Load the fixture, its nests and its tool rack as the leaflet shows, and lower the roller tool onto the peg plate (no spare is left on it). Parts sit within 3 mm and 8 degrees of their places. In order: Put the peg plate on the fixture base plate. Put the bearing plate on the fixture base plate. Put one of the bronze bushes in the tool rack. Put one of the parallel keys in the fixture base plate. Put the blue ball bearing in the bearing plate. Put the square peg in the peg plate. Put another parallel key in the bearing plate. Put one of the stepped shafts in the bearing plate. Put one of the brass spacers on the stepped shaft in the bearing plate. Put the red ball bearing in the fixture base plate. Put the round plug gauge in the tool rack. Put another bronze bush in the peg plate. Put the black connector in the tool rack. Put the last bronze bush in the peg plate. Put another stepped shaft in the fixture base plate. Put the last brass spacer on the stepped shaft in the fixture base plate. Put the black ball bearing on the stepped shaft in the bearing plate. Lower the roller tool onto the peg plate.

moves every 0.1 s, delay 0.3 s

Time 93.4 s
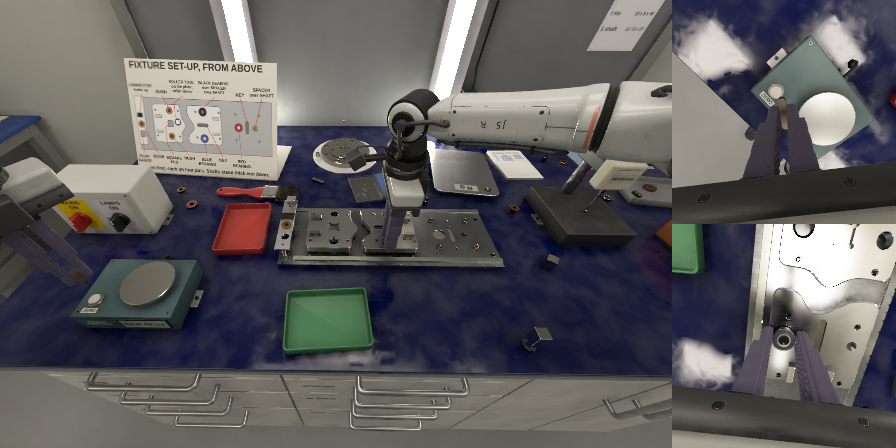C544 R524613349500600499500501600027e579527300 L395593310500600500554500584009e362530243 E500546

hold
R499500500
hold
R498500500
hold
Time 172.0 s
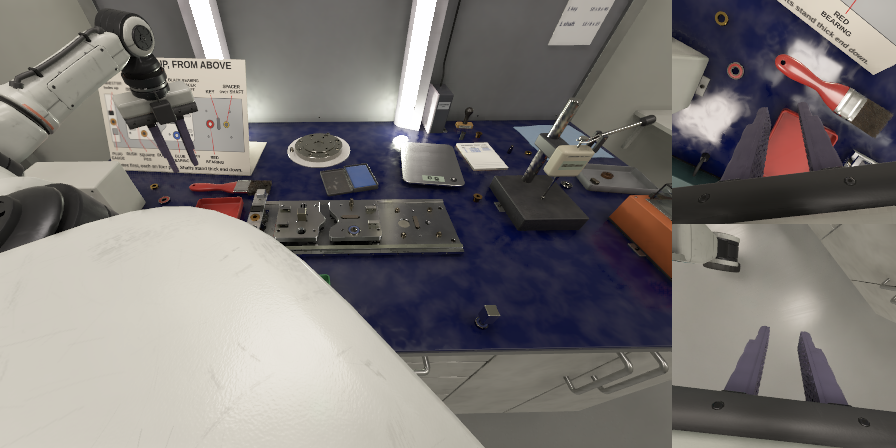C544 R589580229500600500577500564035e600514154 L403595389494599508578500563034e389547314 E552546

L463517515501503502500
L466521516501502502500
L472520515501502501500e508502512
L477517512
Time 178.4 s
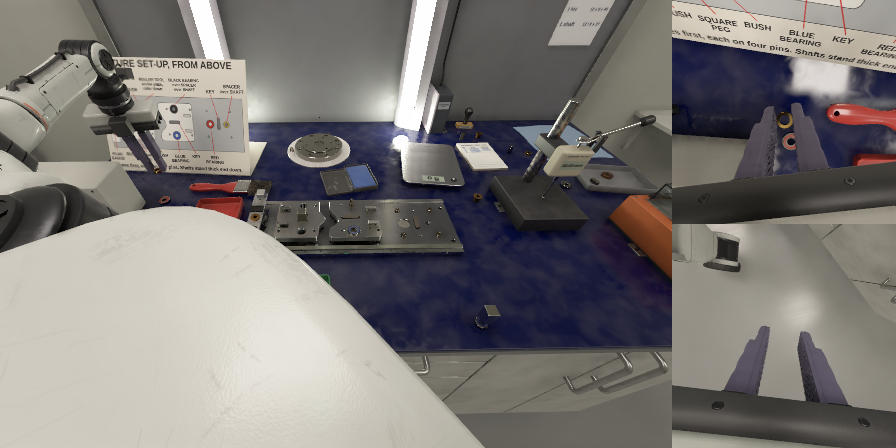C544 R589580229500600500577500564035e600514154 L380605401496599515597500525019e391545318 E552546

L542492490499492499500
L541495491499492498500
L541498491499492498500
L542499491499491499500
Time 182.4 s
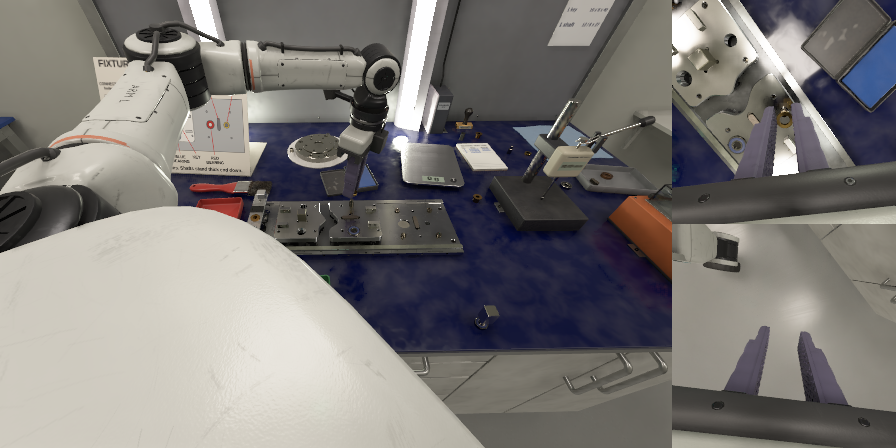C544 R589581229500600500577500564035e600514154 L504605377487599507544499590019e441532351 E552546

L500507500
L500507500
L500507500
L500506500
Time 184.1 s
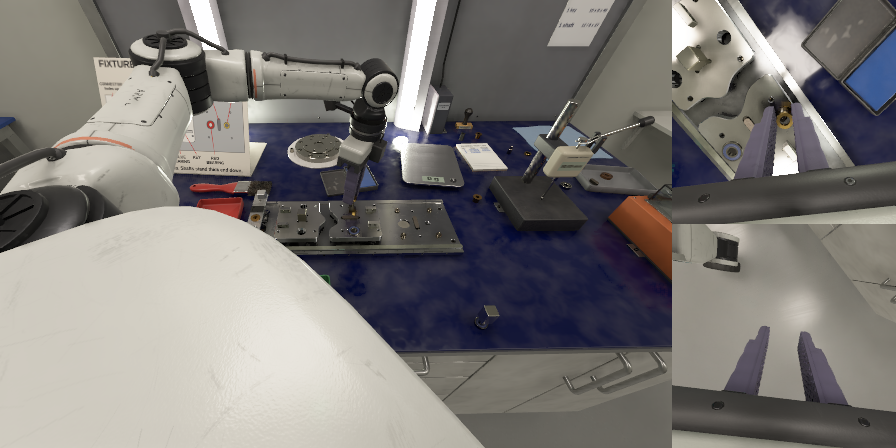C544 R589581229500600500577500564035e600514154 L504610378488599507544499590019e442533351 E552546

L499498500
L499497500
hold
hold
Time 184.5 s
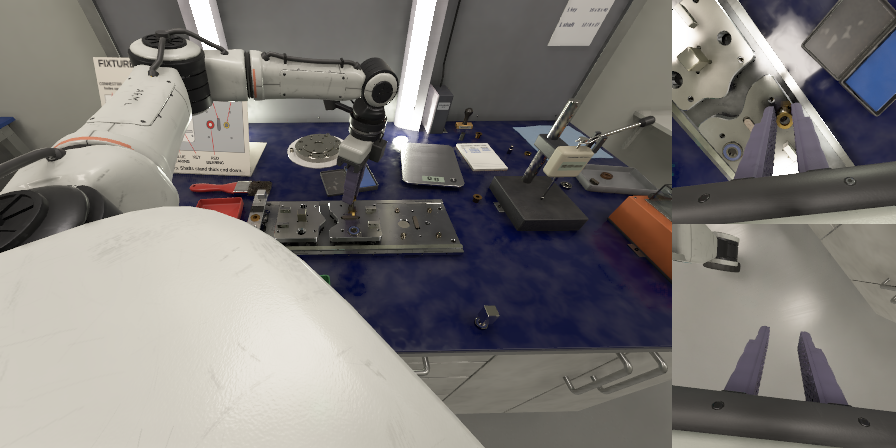C544 R589581229500600500577500564035e600514154 L504609377487599507544500590019e441533351 E552546

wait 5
L500501499
hold
L500502499
L500502499
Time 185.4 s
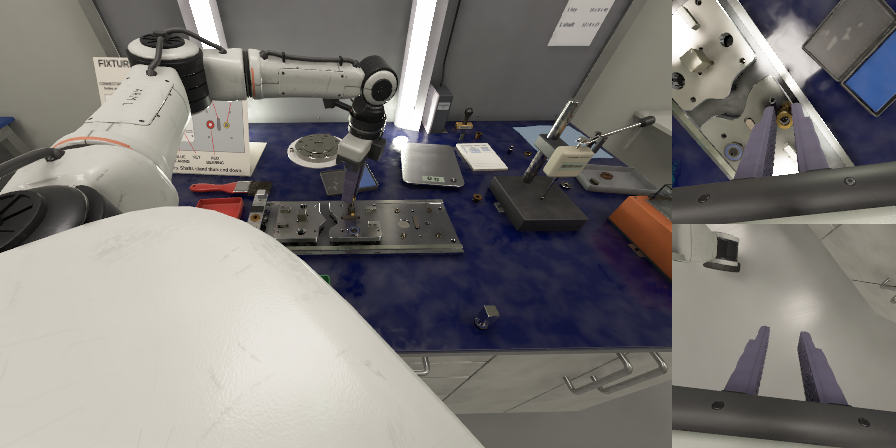C544 R589581229500600500577500564035e600514154 L503609377487599507544499590019e441533351 E552546

L500503499
L501503499
L500503499e501497500
L500502500
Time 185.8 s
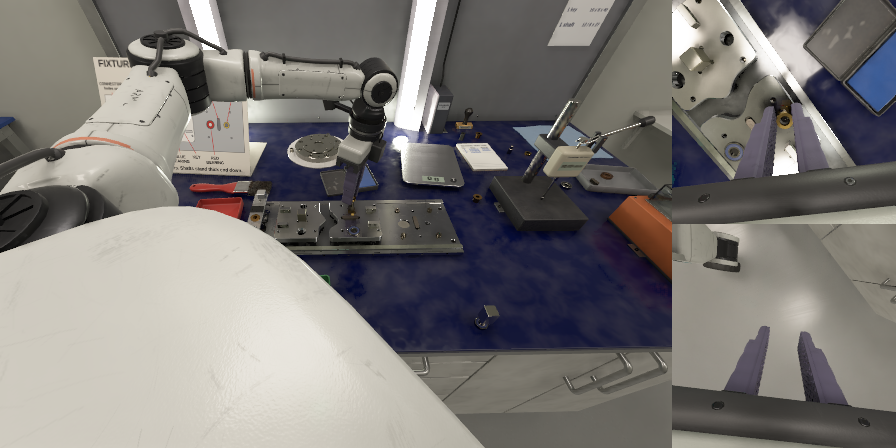C544 R589581229500600500577500564035e600514154 L503609377487599507544500590019e441533351 E552546

L501502500
L500502500
hold
hold
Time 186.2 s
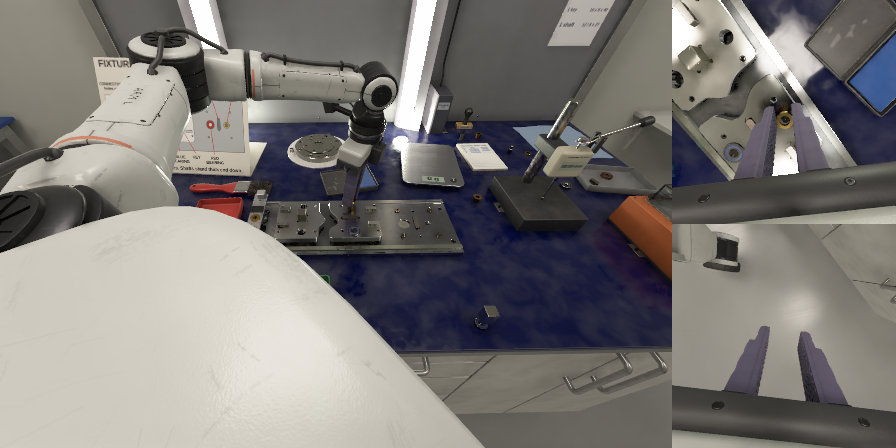C544 R589581229500600500577500564035e600514154 L503611377487599507544499590019e441533351 E552546

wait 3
L500501500
hold
L501501501
hold
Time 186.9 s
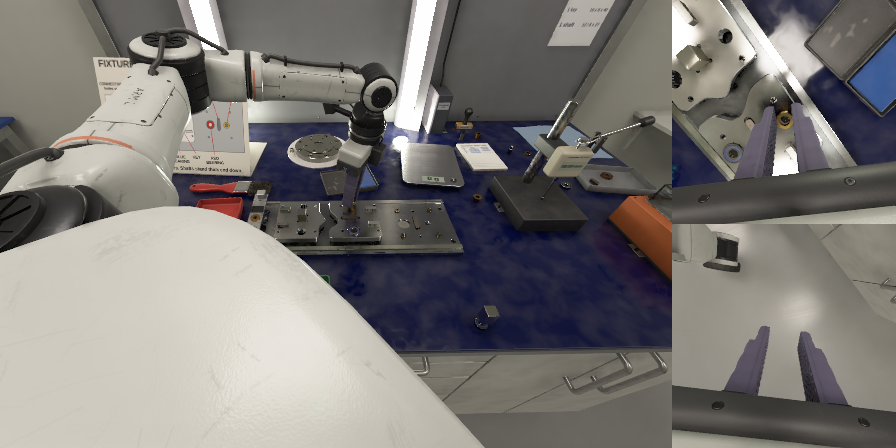C544 R589581229500600500577500564035e600514154 L503611377487599507544499590019e441533351 E552546

hold
L501500500
hold
hold
hold
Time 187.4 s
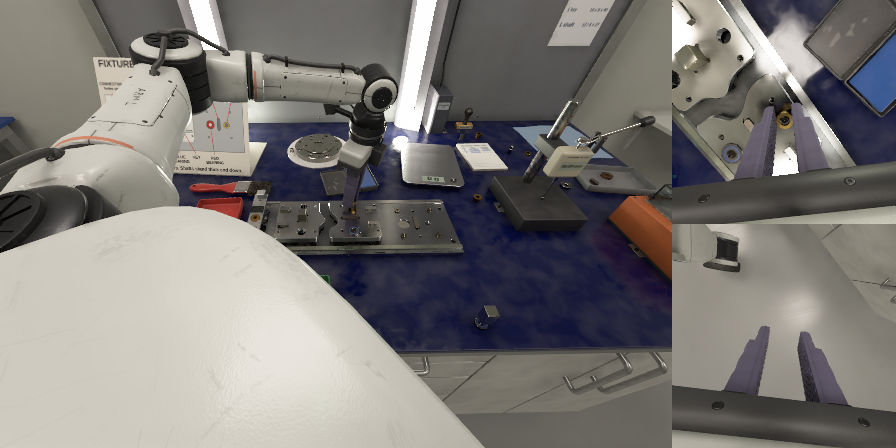C544 R589581229500600500577500564035e600514154 L504612377487599507544500590019e442533351 E552546

hold
L499501500
hold
hold
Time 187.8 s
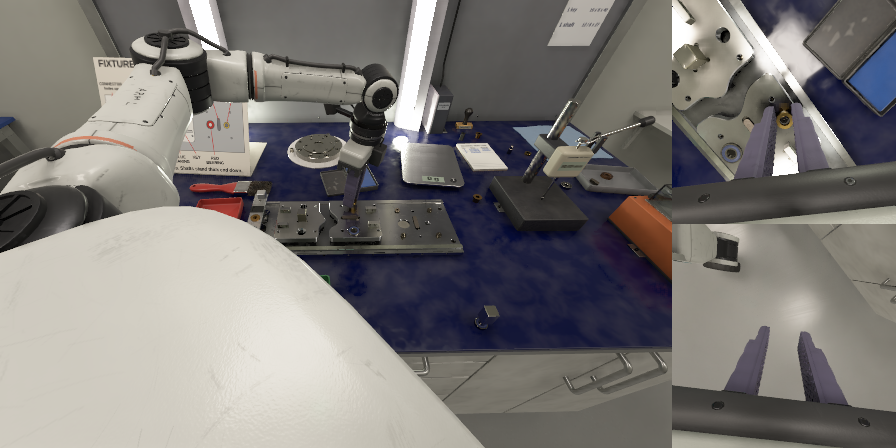C544 R589581229500600500577500564035e600514154 L504612377487599507544499590019e442533351 E552546

hold
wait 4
L500501500
L500502500
L499502500
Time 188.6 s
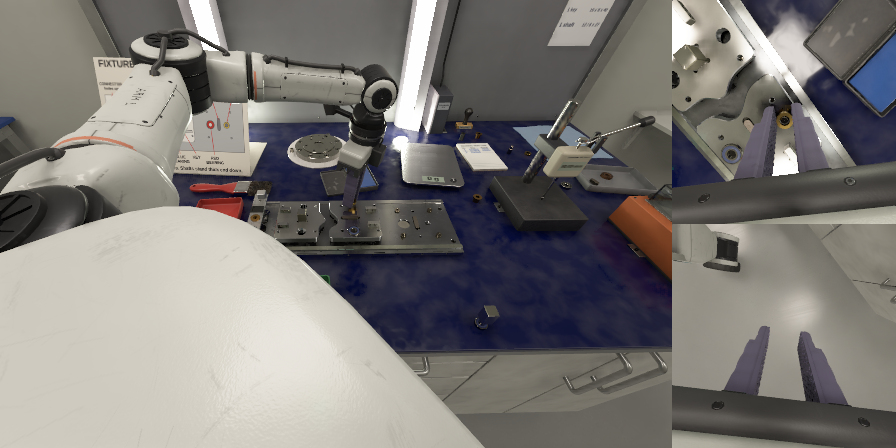C544 R589581229500600500577500564035e600514154 L504612377487599507544499590019e442533351 E552546

L499503500
hold
hold
hold
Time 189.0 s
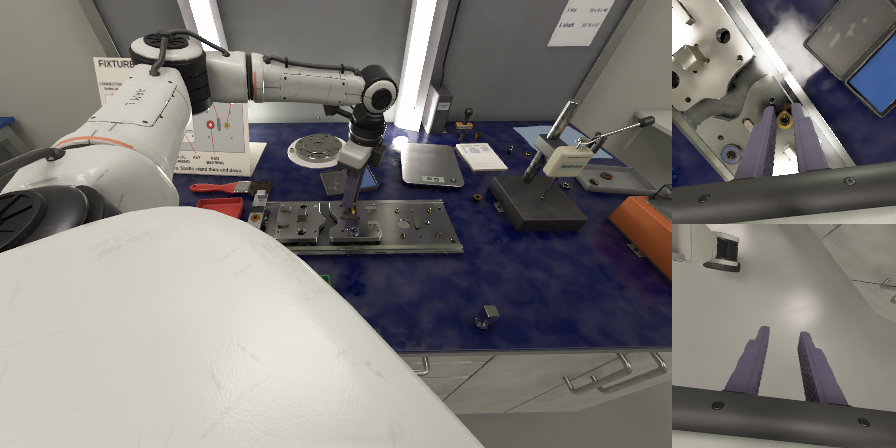C544 R589581229500600500577500564035e600514154 L504612377488599507544499590019e442533351 E552546

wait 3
L500502500
hold
L500501500
hold
L500500500
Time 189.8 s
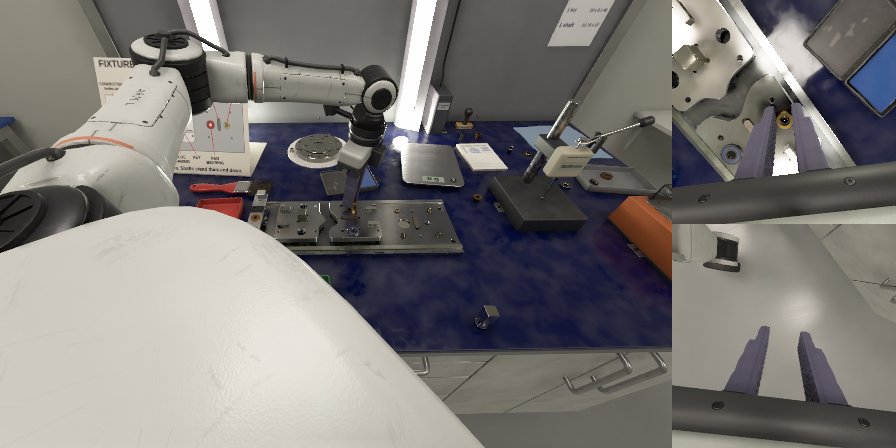C544 R589581229500600500577500564035e600514154 L504612377488599507544499590019e442533351 E552546

hold
hold
L499500501
hold
L500500500
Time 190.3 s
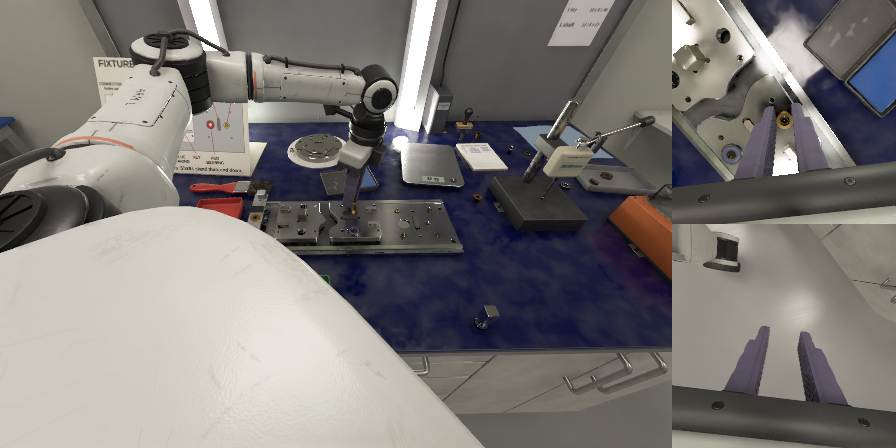C544 R589581229500600500577500564035e600514154 L504612377487599507544499590019e442533351 E552546

hold
hold
hold
hold
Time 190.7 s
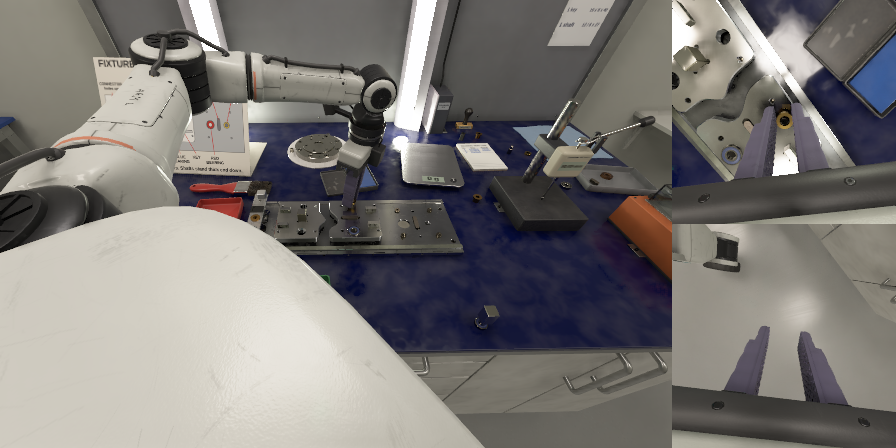C544 R589581229500600500577500564035e600514154 L503612377487599507544500590019e441533351 E552546

hold
L500501499
hold
L500502500
hold
L500503500
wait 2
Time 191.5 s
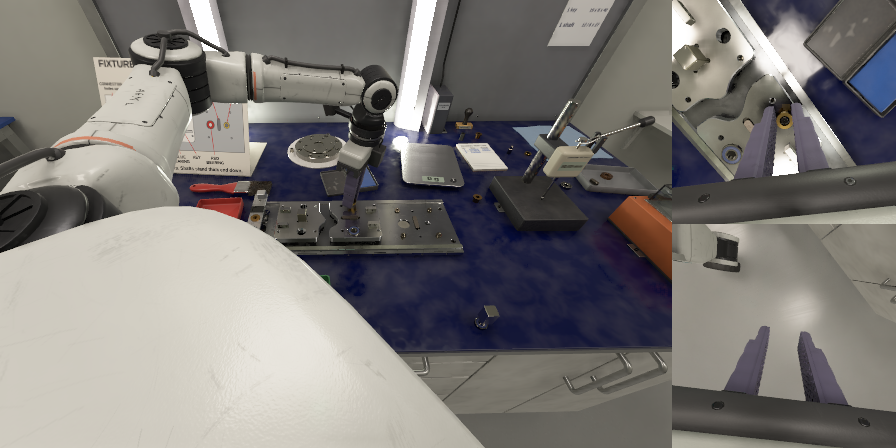C544 R589581229500600500577500564035e600514154 L504612377487599507544499590019e442533351 E552546

hold
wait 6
L499503500
hold
hold
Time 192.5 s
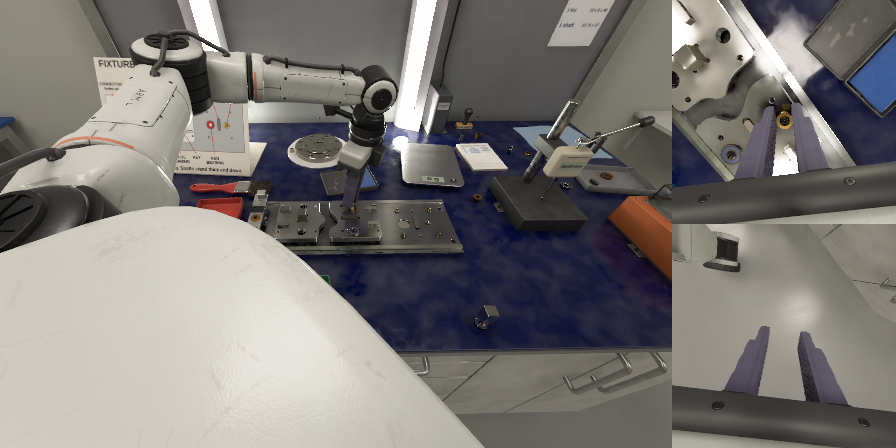C544 R589581229500600500577500564035e600514154 L504612377487599507544499590019e442533351 E552546

L499502500
hold
L499501501
hold
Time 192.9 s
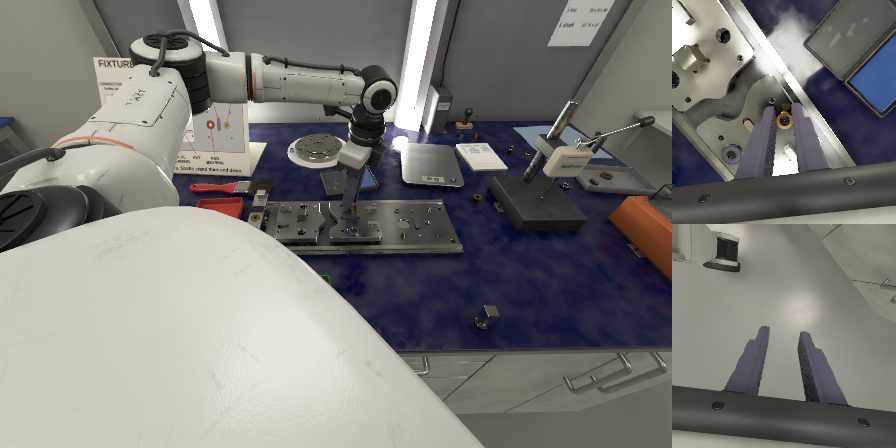C544 R589581229500600500577500564035e600514154 L504612377488599507544499590019e441533351 E552546

hold
hold
hold
hold
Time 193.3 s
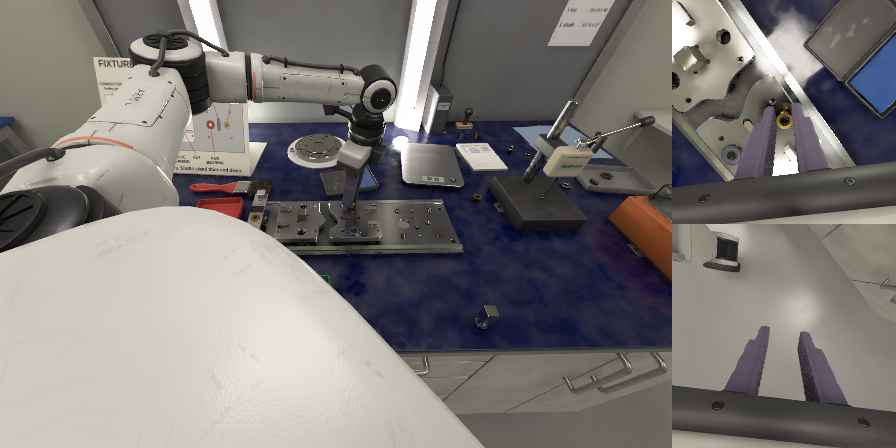C544 R589581229500600500577500564035e600514154 L503612377488599507544500590019e441533351 E552546

hold
hold
L500502500500500500514
L500502500500500500507
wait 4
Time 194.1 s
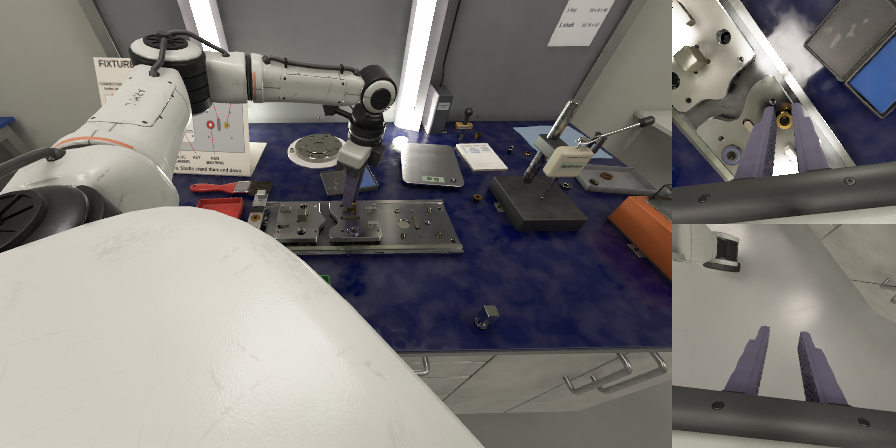C544 R589581229500600500577500564035e600514154 L503612377487599507544499590019e441533351 E552546

L500500501
hold
hold
L500500499
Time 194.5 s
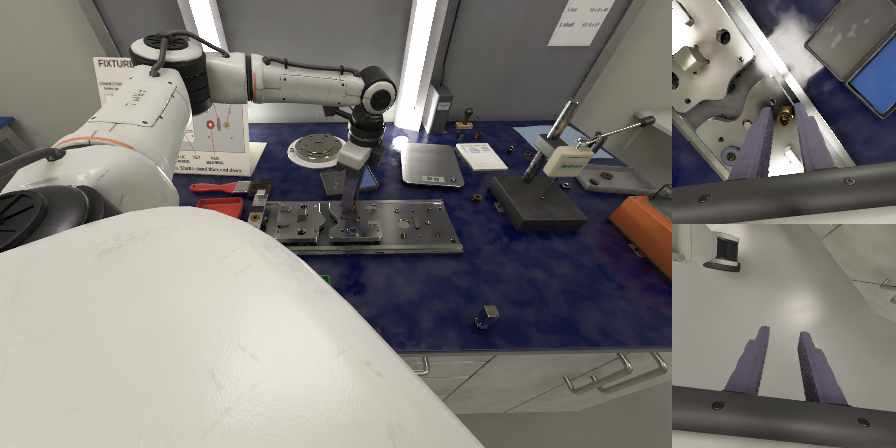C544 R589581229500600500577500564035e600514154 L503613377487599507544500590026e441533351 E552546

hold
L501500500
L501499500
hold
L500499500
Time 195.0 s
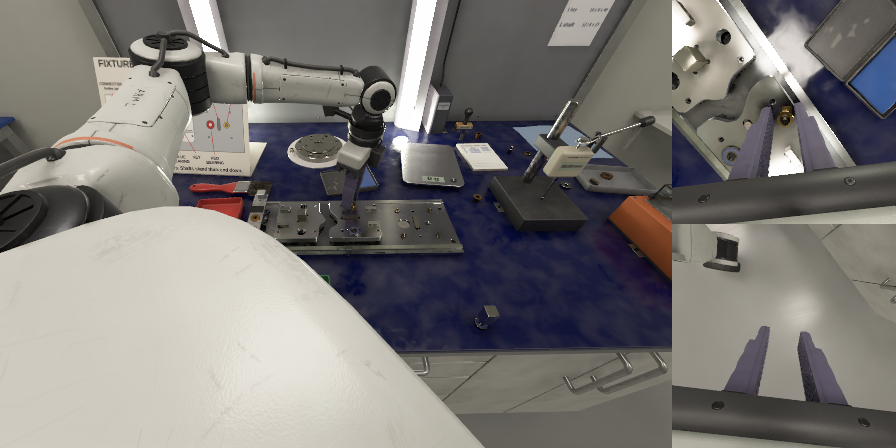C544 R589581229500600500577500564035e600514154 L503612377487599507544500590026e441533351 E552546

hold
hold
hold
hold
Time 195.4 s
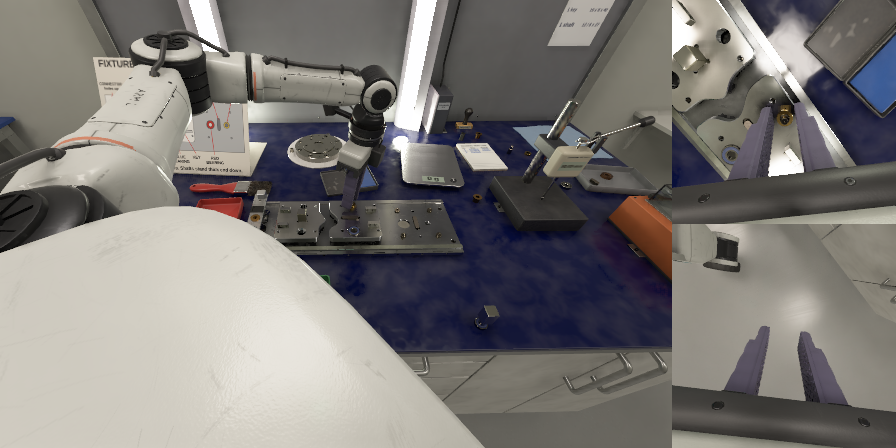C544 R589581229500600500577500564035e600514154 L503612377487599507544500590026e441533351 E552546

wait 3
L500494499500500500516
L500487499
L499480500
L497475500
L487473501500498500500
L475476502500496499500
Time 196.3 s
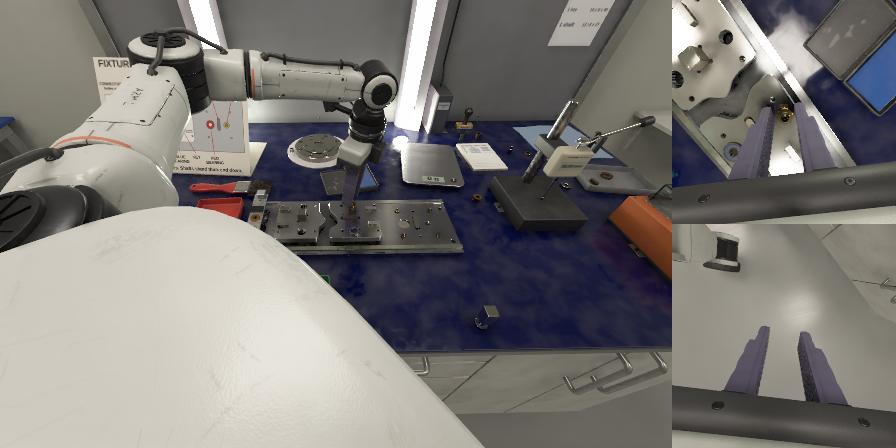C544 R589581229500600500577500564035e600514154 L503609377488599507544499590026e441533351 E552546

L466487504499495499500
L461497506499494499500
L460501506499494499500
L459501505500494499500
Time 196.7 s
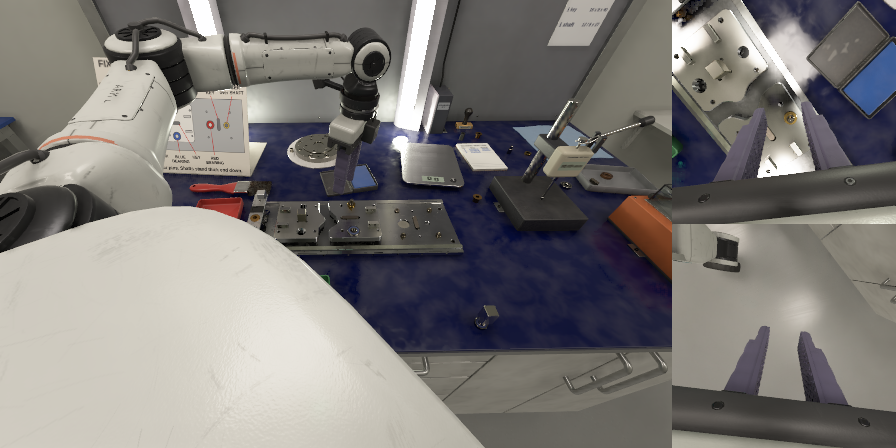C544 R589581229499600500577500564035e600514154 L498598377488599507541499591042e435531349 E552546

L459501504500493499500
L459501504499494499500
L459501505499494499500
L459502505500494498500
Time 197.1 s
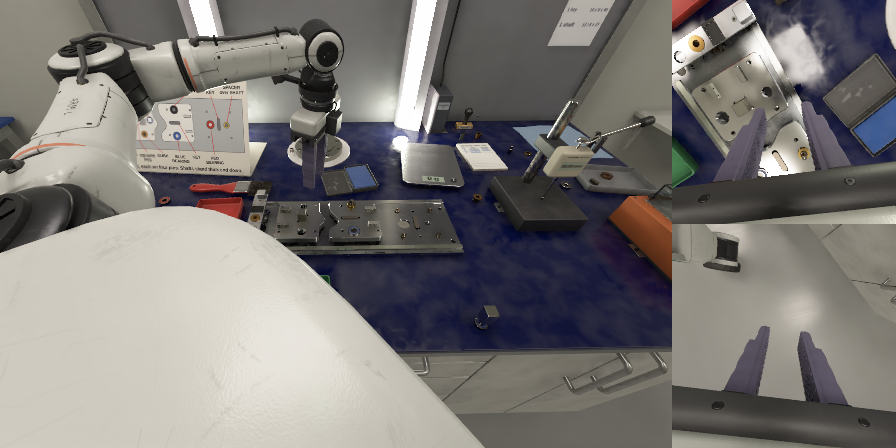C544 R589581229499600500577500564035e600514154 L480597379490599505533499594042e420534343 E552546

L459502506500494498500e476513481
L458503506499494499500e480514481
L458502505499493499500
L458501504500493499500
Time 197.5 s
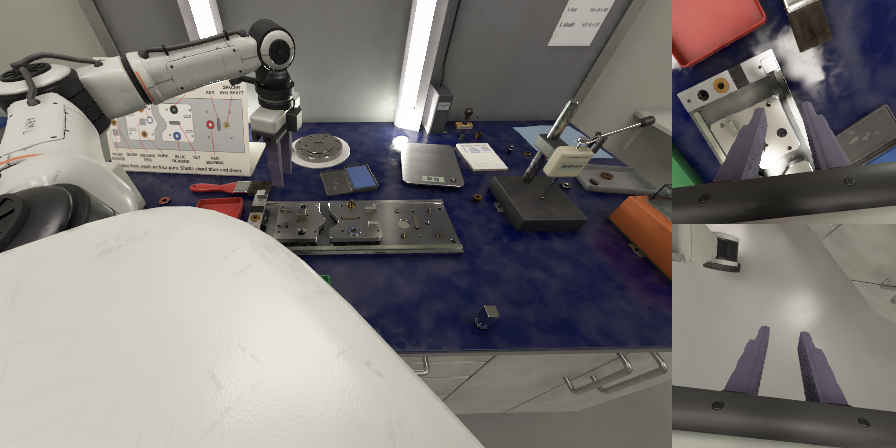C544 R589581229499600500577500564035e600514154 L462598381493600503524498597042e407538335 E552546

L458501504500494499500
L459501504500494499500
L459501504499494499500
L457501505499494499500e491508487
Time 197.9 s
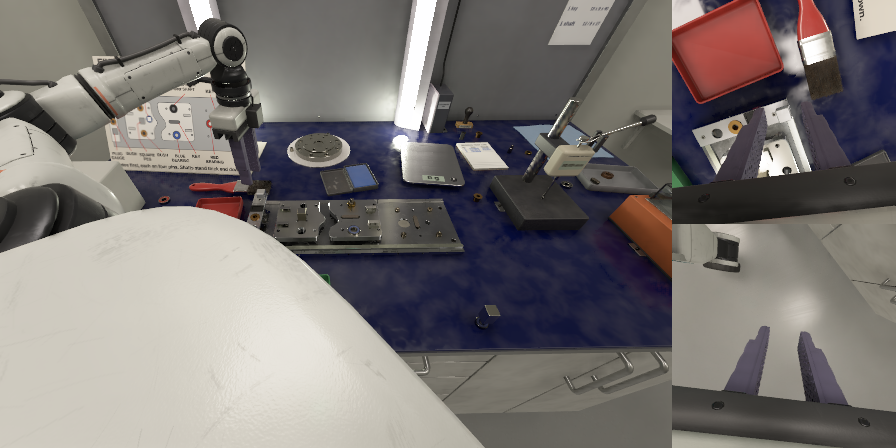C544 R589580229500600500577500564035e600514154 L443598383495600502514499599042e398543326 E552546

L457500505500494499500
L458501505500494499500
L458502505500494499500
L459505505500494500500
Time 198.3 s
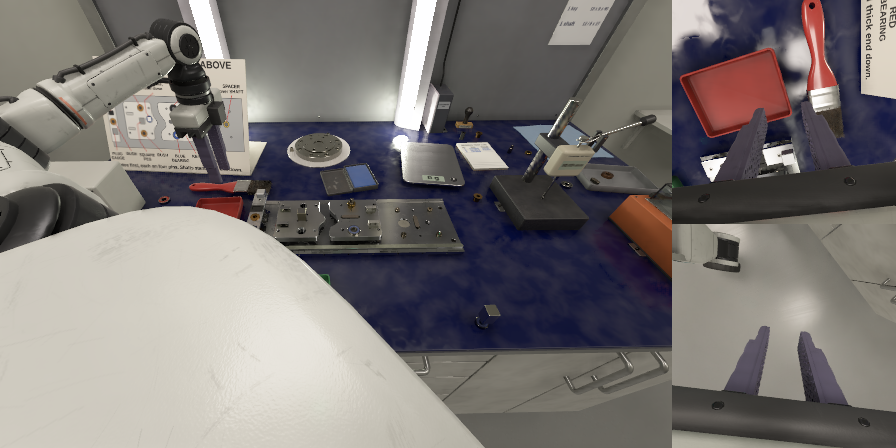C544 R589580229499600500577500564035e600514154 L425598385498600501505500600042e393546320 E552546

L460510504500495500500
L462514504500496500500
L462517503e499504496
L464519502501498501500e499505497
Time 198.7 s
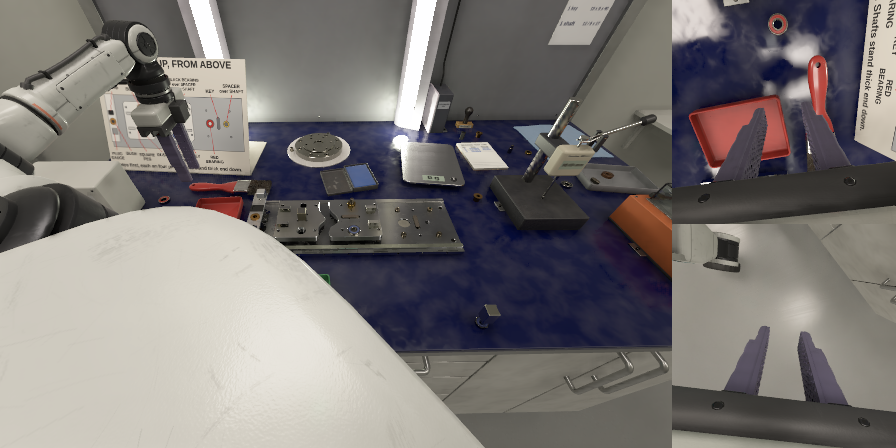C544 R589580229500600500577500564035e600514154 L406600387500600500495500600042e390547316 E552546

L469519501e498503497
L475517500500499501500e499501499
L487513500e501503500
L497511501e501503500
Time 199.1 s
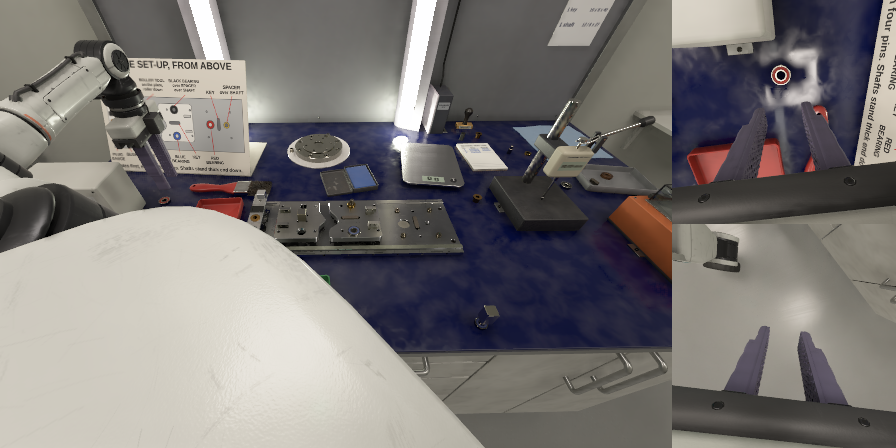C544 R589581229500600500577500564035e600514154 L390608388500600500491500600042e390549314 E552546

L500507500
L500502500
hold
hold
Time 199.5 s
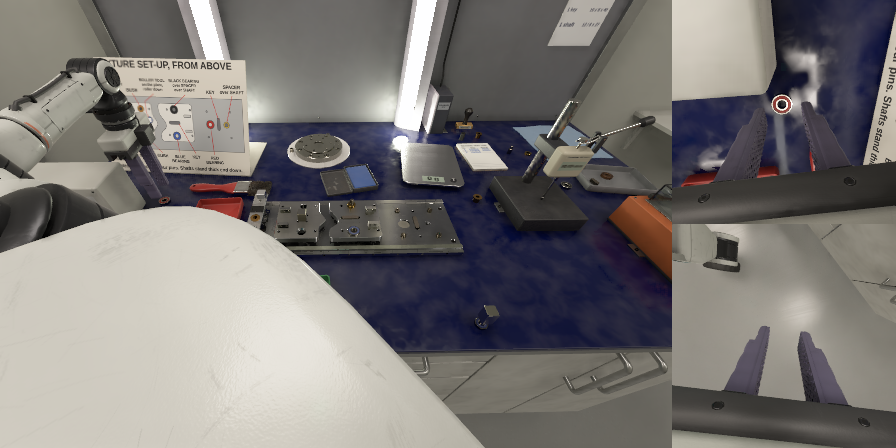C544 R589581229500600500577500564035e600514154 L383614388500600500490500599042e390550314 E552546

L500502500
L500504500
L499505500
L499505500
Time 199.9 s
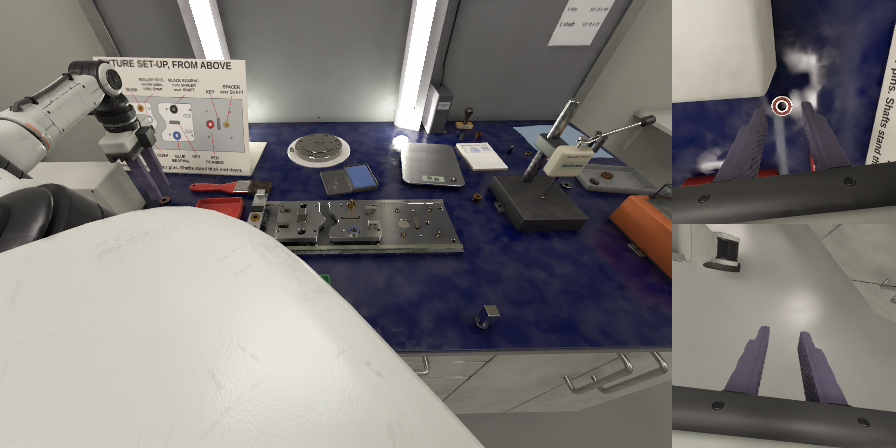C544 R589580229500600500577500564035e600514154 L383614388499600500490500599042e390550314 E552546

L500505500
L500506500
L499507499
L499507498
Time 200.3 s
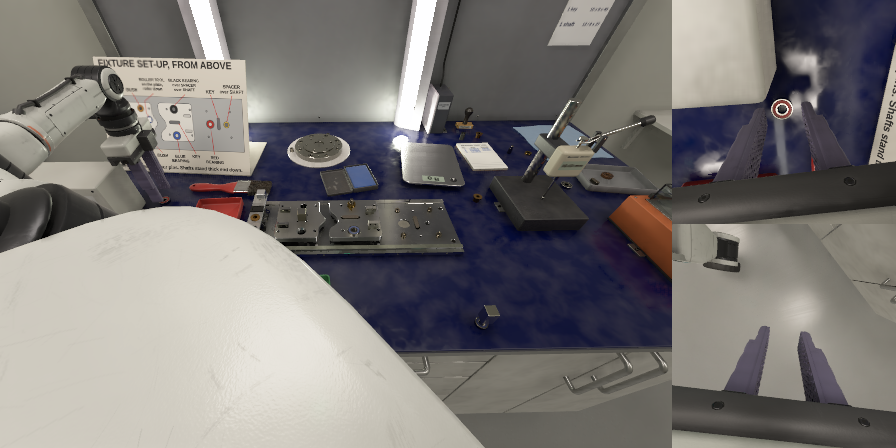C544 R589580229500600500577500564035e600514154 L383617388500600500490500599042e390550314 E552546

L500506499
L500506500
L500505500
L500503500
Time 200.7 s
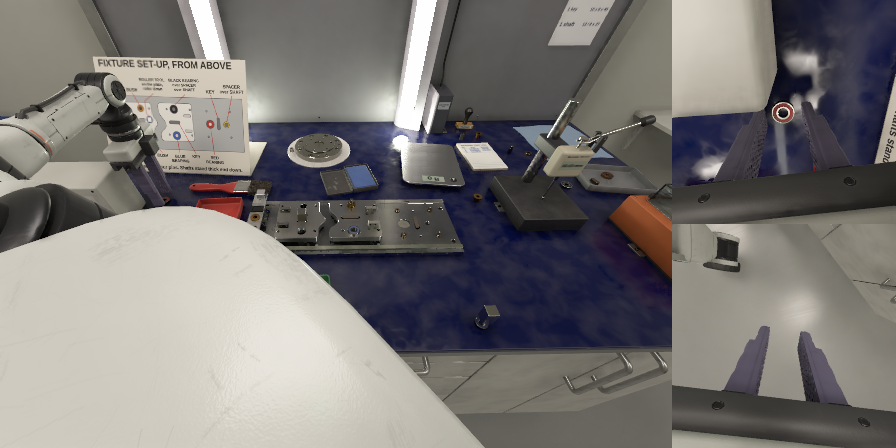C544 R589580229500600500577500564035e600514154 L382619387500600500490500599042e390551314 E552546

hold
hold
hold
L500500500500500500495
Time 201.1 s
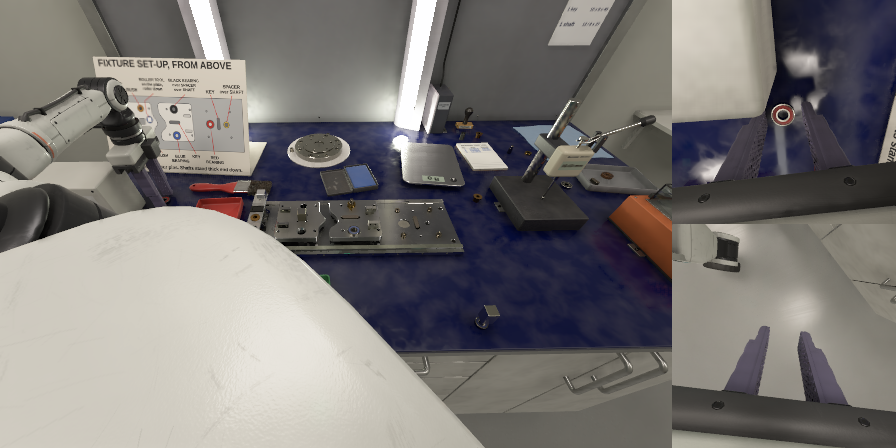C544 R589580229500600500577500564035e600514154 L382621387500600500490500599042e390551314 E552546

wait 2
L500500500500500500495
hold
L500500500500500500495
hold
L500500500500500500495
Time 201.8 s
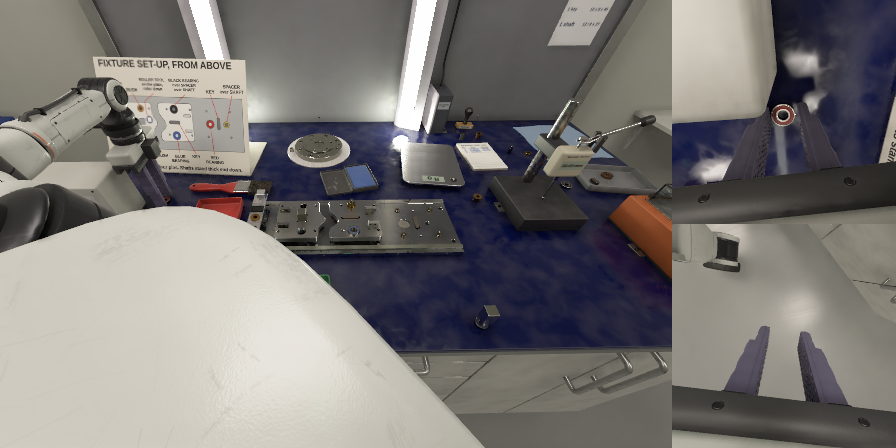C544 R589580229500600500577500564035e600514154 L382621387500600500490500599032e390551314 E552546

hold
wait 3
L500494500
L499487500
L500479500
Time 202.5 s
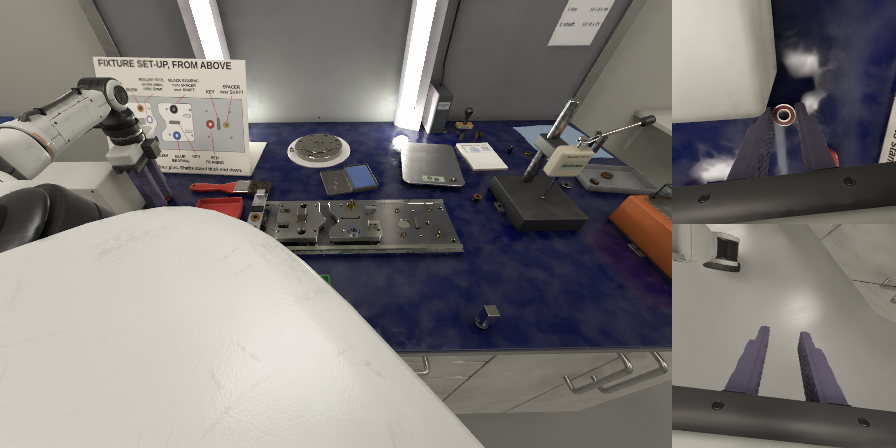C544 R589580229500600500577500564035e600514154 L382621387500600500490500599027e390551314 E552546

L503472500
L513470498
L525472496500501500500
L536479494500502500500
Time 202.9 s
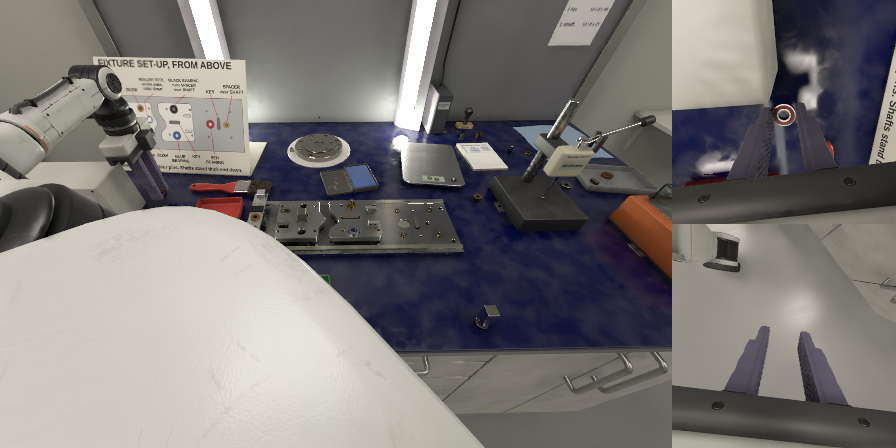C544 R589580229500600500577500564035e600514154 L382616387500600500490500599027e389550313 E552546

L542485492499502499500
L543490491499503499500
L543492491499503499500
L542494491499503499500
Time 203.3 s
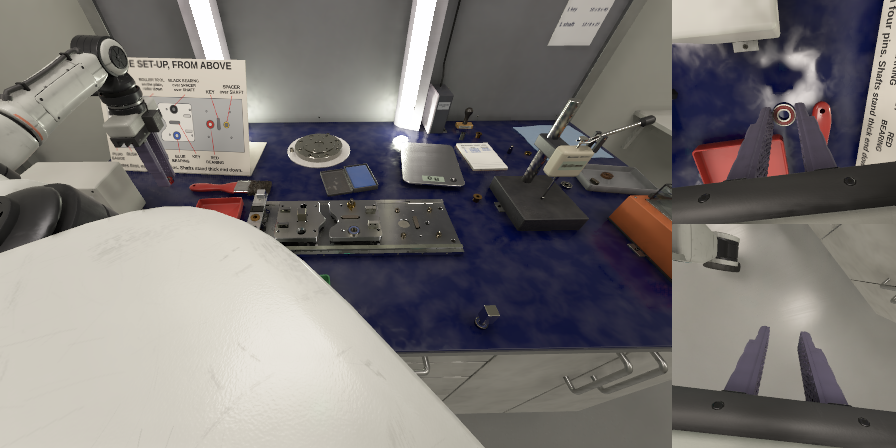C544 R589580229500600500577500564035e600514154 L395603386499600501492499600027e388548312 E552546

L542494492499503499500
L542495493500503500500
L544497493500503500500
L544499493500503499500
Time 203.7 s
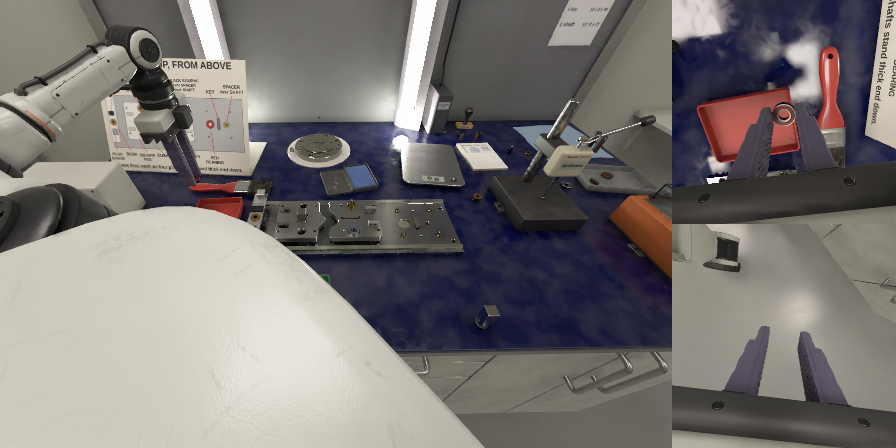C544 R589580229500600500577500564035e600514154 L413600382499600500496500600027e389548313 E552546

L545500494499503499500
L544500494499503499500
L543499494500503499500
L543500494500503499500
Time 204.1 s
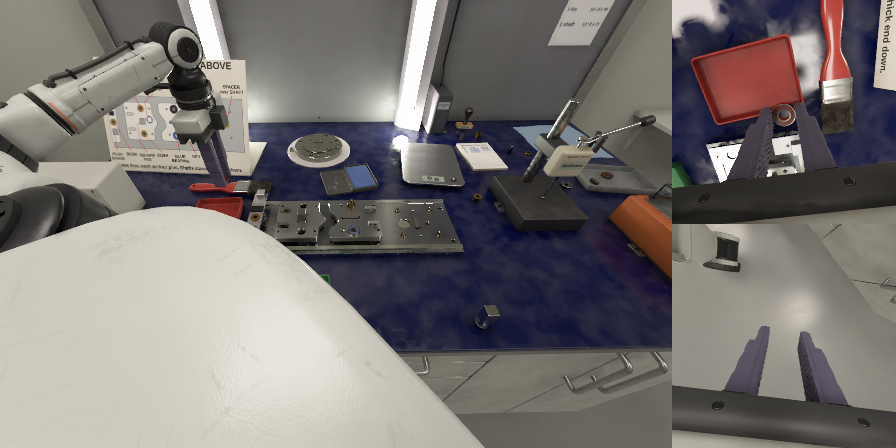C544 R589580229500600500577500564035e600514154 L430599379499600500500500600027e391546318 E552546

L543501493500503500500
L544501494500503500500
L545501495500503499500
L547501495500503499500
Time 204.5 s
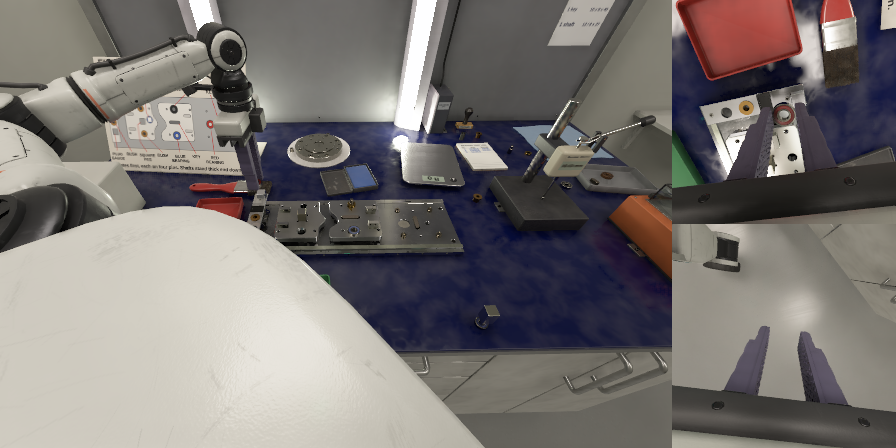C544 R589580229500600500577500564035e600514154 L450599377499600500505500600027e397542326 E552546

L548500494500503499500
L546500493500503499500
L544500493500503499500
L543500494500503499500
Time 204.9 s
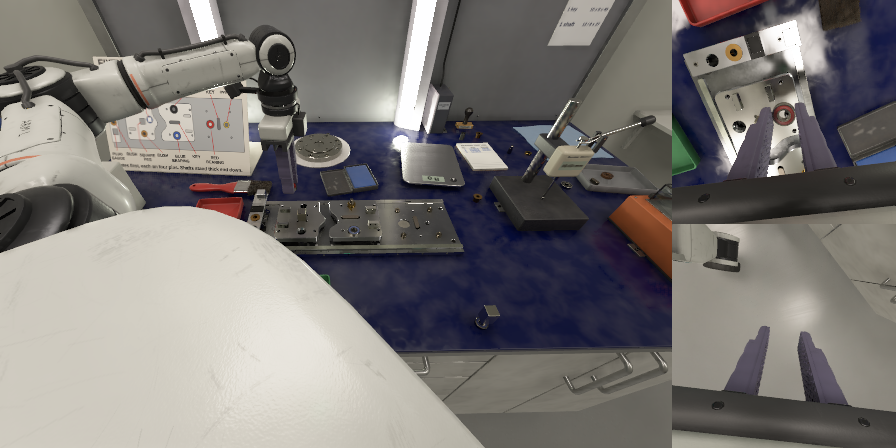C544 R589580229500600500577500564035e600514154 L473599374499600500510500600027e407538335 E552546

L542500496500503500500
L541500497500503500500e534490513
L542500497500503499500
L542500495501503499500
